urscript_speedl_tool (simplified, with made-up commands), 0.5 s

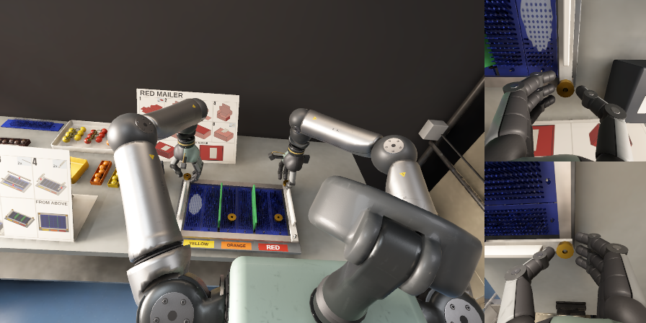R 262 755 716, 1 100 -5, -5 5 100, 33, tips 0 -26 145, 23 24 146, 0 25 147, -23 24 146. L -130 757 712, 0 100 -6, -100 0 6, 33, tips 0 26 145, 23 -24 147, 0 -24 147, -23 -23 146. Base. Camera 806, 7 68 73, 99 -11 0

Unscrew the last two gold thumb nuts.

right: speedl(in_tool([-0.001, 0.000, 0.011, 0.01, 0.01, 0.88]), a=5)
right: rq_move(189)
right: set_thumb([0.000, 0.000, 0.000])
right: set_index([0.000, 0.000, 0.000])
right: set_middle([0.000, 0.000, 0.000])
right: set_ring([0.000, 0.000, 0.000])
left: speedl(in_tool([0.001, 0.000, 0.011, 0.01, 0.00, 0.87]), a=5)
left: rq_move(189)
left: set_thumb([0.000, 0.000, 0.000])
left: set_index([0.000, 0.000, 0.000])
left: set_middle([0.000, 0.000, 0.000])
left: set_ring([0.000, 0.000, 0.000])
set_base([0.000, 0.000, 0.000])
